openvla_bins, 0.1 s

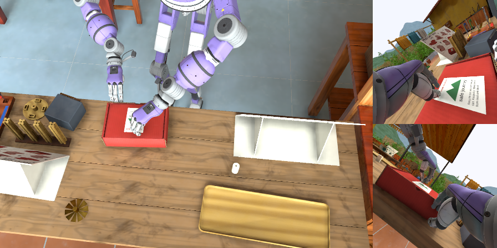R -281 -111 1562, 5 90 44, 4 44 -90, 27, tips 15 26 124, 21 67 126, 3 69 126, -13 67 121. L -191 14 1440, -29 64 71, 75 -31 59, 6, tips 15 -36 125, 21 -56 125, 4 -57 125, -13 -58 122. Base. Camera 2142, -2 -48 -88

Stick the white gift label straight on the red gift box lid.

128 128 128 128 128 128 72 128 128 128 128 128 128 128 128 128 128 128 128 129 122 133 128 128 128 16 128 128 128 128 128 128 128 128 128 128 128 128 128 128 128
